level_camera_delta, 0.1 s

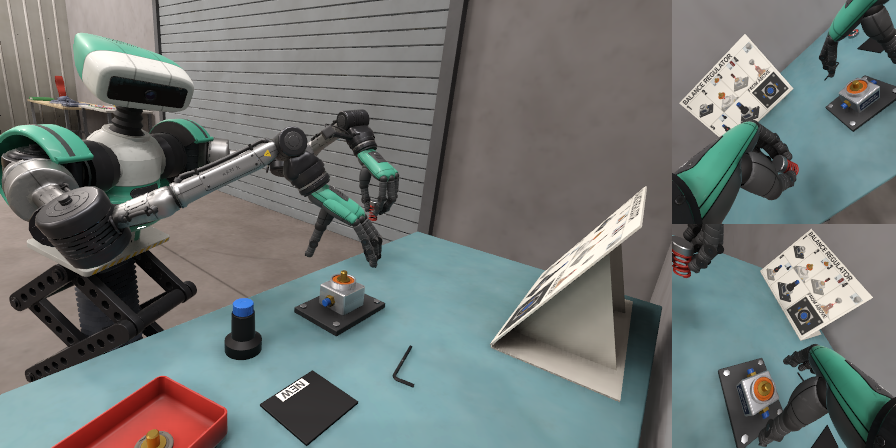R 30 277 677, 0 100 0, 100 0 -5, 96, tips 15 -12 123, 21 101 126, 4 106 125, -13 106 121, -28 103 103. L 108 246 904, 0 100 0, -70 0 72, 14, tips 15 -30 124, 21 -59 126, 3 -60 126, -12 -53 122, -28 -55 109. Camera 399, 2 31 95, 100 -7 0

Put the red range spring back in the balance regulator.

R499501499500500500499t500504501i500499500m500495500r500494500l500499501 L500500500500500500486t500491498i500504499m501506497r500500500l500500500
